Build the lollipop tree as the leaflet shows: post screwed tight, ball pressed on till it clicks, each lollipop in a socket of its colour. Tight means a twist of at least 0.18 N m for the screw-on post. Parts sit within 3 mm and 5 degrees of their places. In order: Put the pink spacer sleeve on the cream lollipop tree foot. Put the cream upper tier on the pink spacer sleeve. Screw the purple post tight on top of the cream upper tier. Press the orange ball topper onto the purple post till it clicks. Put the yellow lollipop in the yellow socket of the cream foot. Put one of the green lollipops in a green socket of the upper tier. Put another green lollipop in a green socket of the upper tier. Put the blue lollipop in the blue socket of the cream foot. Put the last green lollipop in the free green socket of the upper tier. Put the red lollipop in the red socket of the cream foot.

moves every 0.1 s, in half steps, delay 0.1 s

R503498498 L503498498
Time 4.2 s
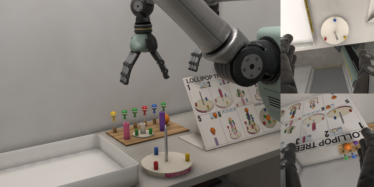C513 R568561630500600500405500469126t500425645i523574647m500574647r477574647e635490596 L502558565500600500595500531126t500576645i523426647m500426647r477426647e507477490

R503496498 L503494498
R503488498e494492499 L503486498e499488506
R505476497e497478499 L503474498e499476506
R505464497e497468499 L504464499e499464506
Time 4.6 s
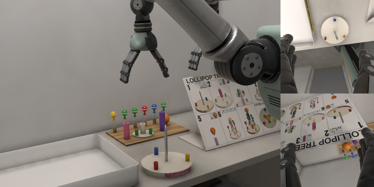C513 R568559630500600500405500469126t500425645i523574647m500574647r477574647e635487596 L502555565500600500595500531126t500576645i523426647m500426647r477426647e507475489

R505454497e493462497 L504454499e501458504
R503446498e490458492 L503446498e503452505
R503450498e491460494 L503448498e503454505
R503456498e493462497 L502454499e501458504
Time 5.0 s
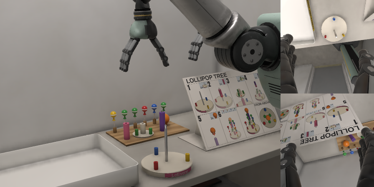C513 R568548630500600500405500468126t500425645i523574647m500574647r477574647e635477595 L502544565500600500595500531126t500576645i523426647m500426647r477426647e508465489

R504460499e494464499 L502460499e499460506
R504458499e493462497 L503458498e499460506
R503456498e493462497 L504456499e499458506
R503456498e493462497 L504456499e499458506
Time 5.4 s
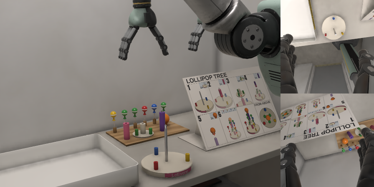C513 R568539630500600500405500469126t500425645i523574647m500574647r477574647e635468595 L502535565500600500595500531126t500576645i523426647m500426647r477426647e508455490

R503460498e496462501 L503460498e498460504
R503458498e494462499 L503456498e498458504
R503456498e494460499 L503456498e499458506
R505456497e494460499 L503456498e501458504
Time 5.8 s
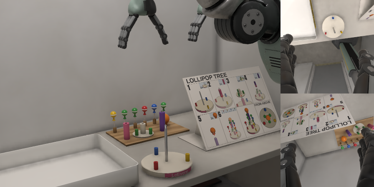C513 R568529630500600500405500468126t500425645i523574647m500574647r477574647e634459595 L502526565500600500595500531126t500576645i523426647m500426647r477426647e507446489

R506458498e494462499 L503456498e501458504
R504458499e494462499 L503456498e501458504
R503458498e494462499 L503456498e499458506
R505460497e496462501 L504458499e496460505
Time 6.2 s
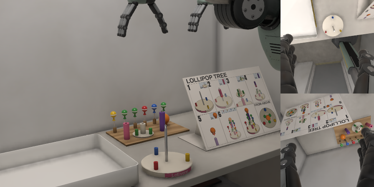C513 R568520630500600500405500469126t500425645i523574647m500574647r477574647e635450595 L502517565500600500595500531126t500576645i523426647m500426647r477426647e508437489

R505468497e498466504 L504466499e495464506
R503478498e498476504 L503478498e495474506
hold
hold
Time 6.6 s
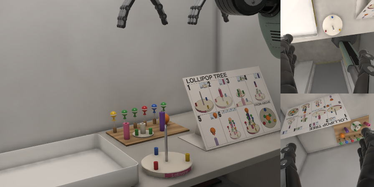C513 R568515630500600500405500469126t500425645i523574647m500574647r477574647e635444596 L502512565500600500595500531126t500576645i523426647m500426647r477426647e506431490

hold
hold
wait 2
Ri500504498r500504498
Ri500513494r500513494
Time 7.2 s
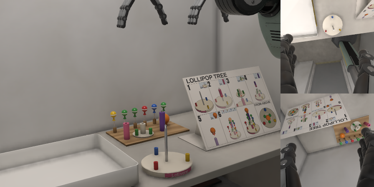C513 R568515630500600500405500469126t500425645i523574646m500574647r477574646e635444596 L502512565500600500595500531126t500576645i523426647m500426647r477426647e507431490

Ri500518490r500518490
Ri500523485r500523485
Ri500516489r500516489
Ri500511492r500511492
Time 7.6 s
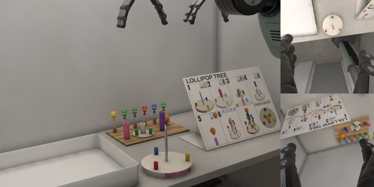C513 R568516630500600500405500469126t500424645i523597633m500574647r477597633e635444596 L502512565500600500595500531126t500576645i523426647m500426647r477426647e507431490

hold
hold
Ri500501499r500501499
B500500504
B500501512
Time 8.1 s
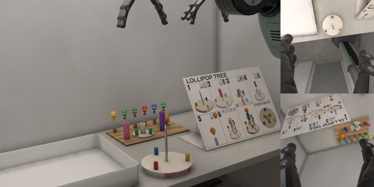C513 R567516630500600500405500468126t500424645i523602629m500574647r477602629e635444596 L502512564500600500595500532126t500576645i523426647m500426647r477426647e507431489

B500502521
B500503529
B500504538
B500505546
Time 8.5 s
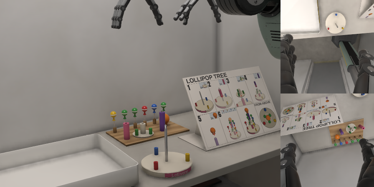C513 R556516624500600500408500460126t500424645i523603629m500574647r477603629e626444596 L496512553500600499592500540126t500576645i523426647m500426647r477426647e507431478

B500506553
B500506559
B500507566
B500507570
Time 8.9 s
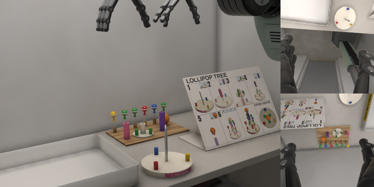C513 R532516608500600500417500444126t500424645i523603629m500574647r477603629e607444593 L487512527500600500583500555126t500576645i523426647m500426647r477426647e511431456

B500507574
B500508577
B500509579
R506498499 B499508581
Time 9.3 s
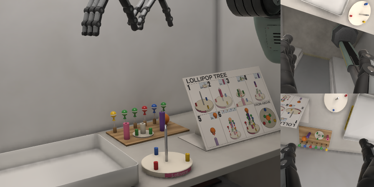C513 R508515582500600500432500426126t500424645i523603629m500574647r477603629e583444584 L482512492501600500568500573126t500576645i523426647m500426647r477426647e522431429

B499508581
B500508580
B500508576
B500508574
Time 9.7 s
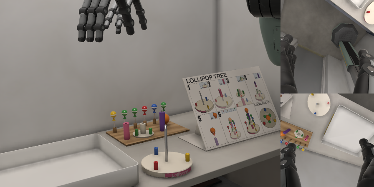C513 R489515548500600500452500412126t500424645i523603629m500574647r477603629e562444570 L486512456501600500548500588126t500576645i523426647m500426647r477426647e541431404

B500507571
B500506565
B500506560
B500506554
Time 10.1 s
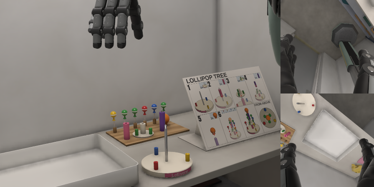C513 R480515518500600500471500404126t500424645i523603629m500574647r477603629e547444554 L496512427501600500529500596126t500576645i523426647m500426647r477426647e560431387

B500505547
B500504538
B500503531
B500502521
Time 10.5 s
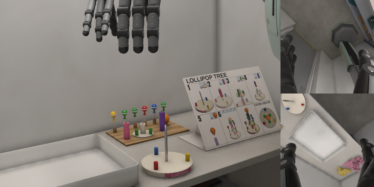C513 R478515499500600501483500401126t500424645i523603629m500574647r477603629e540444543 L505512410500600500517500598126t500576645i523426647m500426647r477426647e573431379

B500501512
hold
hold
hold
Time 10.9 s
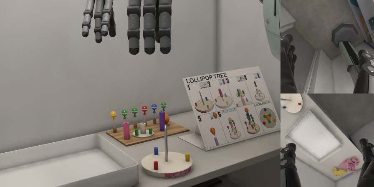C513 R478515496500600500485500401126t500424645i523603629m500574647r477603629e539444541 L506512408500600500515500599126t500576645i523426647m500426647r477426647e575431378

hold
hold
E497500
E481500
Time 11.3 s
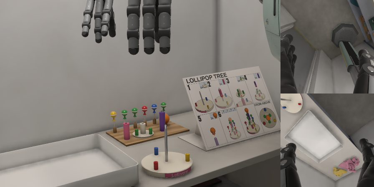C513 R478515496500600500485500401126t500424645i523603629m500574647r477603629e539444541 L506512408501600500515500599126t500576645i523426647m500426647r477426647e575431378

E453500
E420500
E390499
E367499
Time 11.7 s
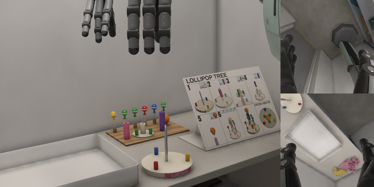C513 R478515496500600500485500401126t500424645i523603629m500574647r477603629e539444541 L506512408501600500515500599126t500576645i523426647m500426647r477426647e575431378

E354499
E350499
E357499
E375500
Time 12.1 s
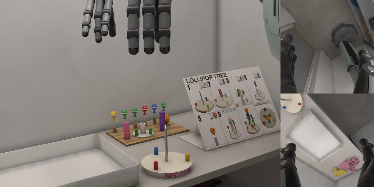C513 R478515496500600500485500401126t500424645i523603629m500574647r477603629e539444541 L506512408501600500515500599126t500576645i523426647m500426647r477426647e575431378

E402500
E436500
hold
hold
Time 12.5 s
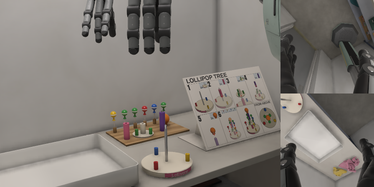C513 R478515496500600500485500401126t500424645i523603629m500574647r477603629e539444541 L506512408501600500515500599126t500576645i523426647m500426647r477426647e575431378

hold
hold
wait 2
R503500506
R504506516t500504500m500496500
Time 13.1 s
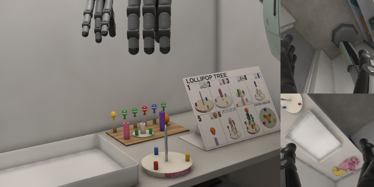C513 R478515496500600500485500401126t500424645i523603629m500574647r477603629e539444541 L506512408501600500515500599126t500576645i523426647m500426647r477426647e575431378

R504516530t500507500m500493500e500492528
R505530552500498500500t500510500m500491500e503486551
R505542569500496500500t500510500m500490500e505488564
R505550581499496501500t500509500m500490500e502498572
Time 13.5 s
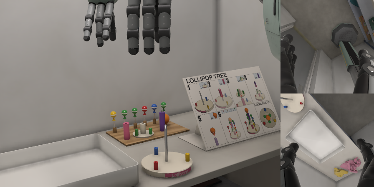C513 R478521504500600501486501401114t500433645i523603629m500565647r477603629e539441552 L506512408501600500515500599126t500576645i523426647m500426647r477426647e575431378

R506554585499496501500t500508499m500489499e496510575
R506558588500496500500t500506499m500489499
R506558588500496500500t500506500m500489500
R505560586500496500500t500507500m500490500
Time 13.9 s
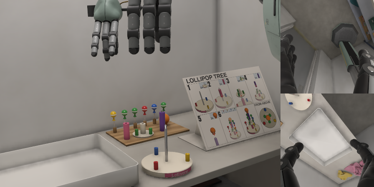C513 R479533523500600500489500401092t500442645i523603629m500551646r477603629e539445569 L506512408501600500515500599126t500576645i523426647m500426647r477426647e575431378

R505560589500496500500t500508500m500489500
R505560589500496500500t500509500m500489500
R506558588500496500500t500509499m500495500
R506560588500496500500t500509499m500496500e502542561
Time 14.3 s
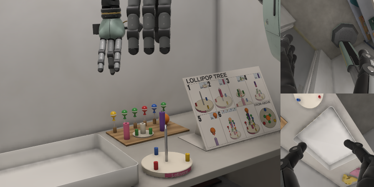C513 R479547542500600500492500400071t500450645i523603629m500539646r477603629e539451584 L506512408501600500515500599126t500576645i523426647m500426647r477426647e576432378

R505558586t500509500e503548562
R505558589500496500500t500509500e505548558
R505558589t500505500i500498502m500488498r500498502e508550555
R505560589501496501500t500501500i500500501m500499500r500500501e510550552
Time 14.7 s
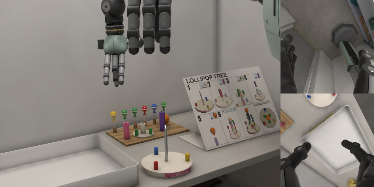C513 R480560561500600500495500400059t500460645i523603629m500536646r477603629e541462597 L506512408500600500515500599126t500576645i523426647m500426647r477426647e576432378

R505560589501496501500t500502500e512552548
R505558586500496500500e513556547
R506558585500496500500e512554540
R505558586501496501500i500501499r500501499e513552535
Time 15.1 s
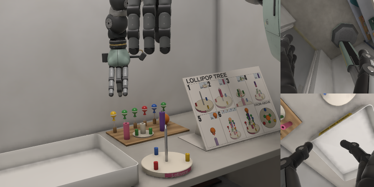C513 R481574580500600500498500400056t500461645i523601630m500535646r477601630e544473608 L506512408500600500515500599126t500576645i523426647m500426647r477426647e576431378

R506560588501496501500e514550531
R505558586500496500500i500502498r500502498e513552527
R505558586500496500500e509552520
R504558585501496501500
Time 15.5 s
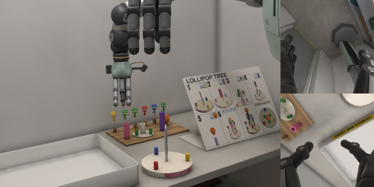C513 R481587599500600500502500400056t500462645i523601631m500535646r477601631e547484614 L506512408500600500515500599126t500576645i523426647m500426647r477426647e576432378

R504560588501496501500e503552508
R502556586500496503500e503552506
R505556583
R505552572501498501500
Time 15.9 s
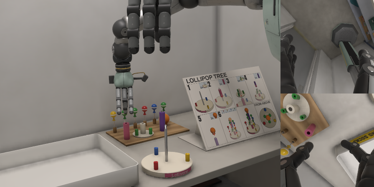C513 R482601619500600500504500400056t500462645i523601631m500535646r477601631e548494615 L506512408500600500515500599126t500576645i523426647m500426647r477426647e576432378

R503550559
R502542533500498500500e487546479
R501532510e490538482
R503516503
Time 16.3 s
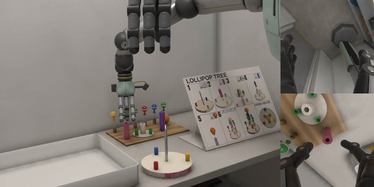C513 R482611629500600499506499400056t500462645i523601631m500535646r477601631e546503612 L506512408500600500515500599126t500576645i523426647m500426647r477426647e576432378

R501502499
hold
hold
hold
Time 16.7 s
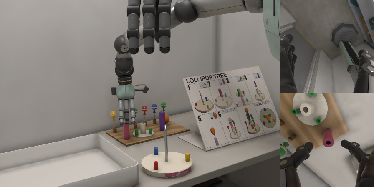C513 R482613629500600500506500400056t500462645i523601631m500535646r477601631e546504612 L506512408500600500515500599126t500576645i523426647m500426647r477426647e576432378

hold
hold
R504496499
hold
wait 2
